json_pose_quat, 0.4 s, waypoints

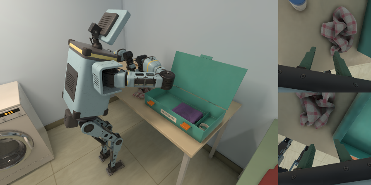R 374 -144 976, -1 0 -100, 65 -76 -1, 50. L 427 53 951, 7 -27 -96, -18 -95 26, 46. Base. Camera -261 -943 1547, 50 67 -55, 79 -61 -2
{"right": {"position": [0.374, -0.144, 0.976], "rotation": [0.002, -0.937, -0.349, 0.003], "gripper": 0.050}, "left": {"position": [0.427, 0.053, 0.951], "rotation": [0.134, 0.986, -0.087, 0.050], "gripper": 0.046}, "base": [0.000, 0.000, 0.000]}

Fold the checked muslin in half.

{"right": {"position": [0.339, -0.134, 0.969], "rotation": [0.001, -0.883, -0.468, 0.003]}, "left": {"position": [0.426, 0.054, 0.921], "rotation": [0.259, 0.954, 0.118, 0.095]}}
